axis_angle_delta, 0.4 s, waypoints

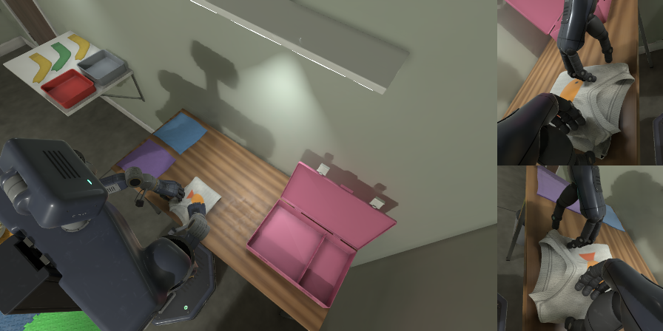R 277 -32 38, 2 2 -100, 60 80 3, 40, tips 15 19 125, 21 75 126, 4 74 125, -12 75 122, -28 76 109. L 281 111 37, 2 -2 -100, -61 79 -3, 40, tips 15 -19 124, 21 -74 126, 4 -74 126, -12 -75 121, -28 -77 109. Base. Camera 106 -389 1161, 42 25 -87, 59 -80 6

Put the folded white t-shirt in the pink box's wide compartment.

right position: 0.0 0.0 -2.2; rotation: -0.65 -0.72 0.26 0.1; gripper: 4.0; thumb: 0.0 0.0 0.0; index: 0.0 0.0 0.0; middle: 0.0 0.0 0.0; ring: 0.0 0.0 0.0; little: 0.0 0.0 0.0
left position: -0.1 0.0 -2.1; rotation: -0.29 -0.95 0.10 0.1; gripper: 4.0; thumb: 0.0 0.0 0.0; index: 0.0 0.0 0.0; middle: 0.0 0.0 0.0; ring: 0.0 0.0 0.0; little: 0.0 0.0 0.0
base: 0.0 0.0 0.0
